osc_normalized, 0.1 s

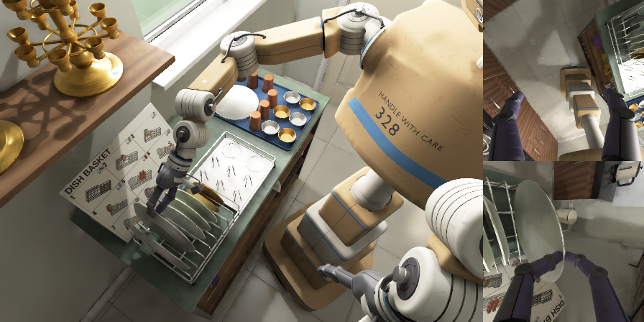R 652 -253 1158, 69 24 -68, 63 28 73, 0, tips 0 -8 144, 0 6 145. L 441 172 1339, 0 0 -100, 0 -100 0, 126, tips 0 75 146, 0 -74 147. Base. Camera 614 93 1848, -30 -44 -85, -84 55 1

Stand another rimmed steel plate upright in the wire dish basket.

[0.013, 0.009, -0.074, 0.000, 0.000, 0.000, 1.00, 0.000, 0.000, 0.000, 0.000, 0.000, 0.000, 0.000, 0.000, 0.000, 0.000, 0.000, 0.000, -1.00, 0.000, 0.000, 0.000, 0.000, 0.000, 0.000, 0.000, 0.000, 0.000]
